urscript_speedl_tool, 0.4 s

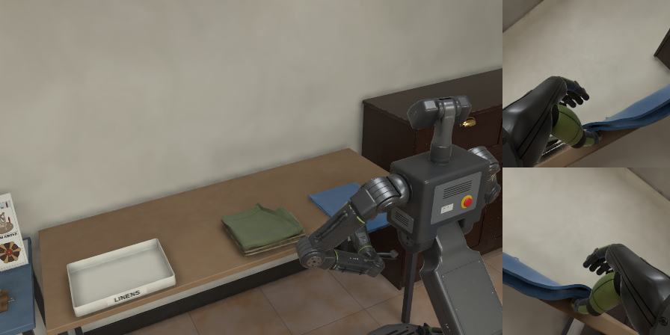R 554 1130 1728, -54 31 79, -17 -95 26, 60, tips 15 10 124, 21 84 125, 4 85 125, -13 85 122, -28 87 109. L 349 1131 1634, -24 32 92, 8 95 -31, 60, tips 15 -9 125, 21 -84 125, 4 -84 126, -12 -84 121, -28 -87 109. Base. Camera 1166, -3 45 89, 100 6 0

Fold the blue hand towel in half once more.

speedl(in_tool([-0.002, 0.000, 0.003, 0.00, 0.00, 0.00]), a=5) # right
rq_move(123) # right
set_thumb([0.000, 0.012, 0.000]) # right
set_index([0.000, -0.015, 0.000]) # right
set_middle([0.000, -0.012, 0.000]) # right
set_ring([0.001, -0.013, 0.000]) # right
set_little([-0.001, -0.013, 0.000]) # right
speedl(in_tool([0.001, 0.002, 0.006, 0.00, 0.00, 0.00]), a=5) # left
rq_move(119) # left
set_thumb([0.000, -0.011, 0.001]) # left
set_index([0.000, 0.012, 0.000]) # left
set_middle([0.000, 0.012, 0.000]) # left
set_ring([0.001, 0.013, 0.000]) # left
set_little([0.000, 0.015, 0.000]) # left
set_base([0.000, 0.000, 0.000])
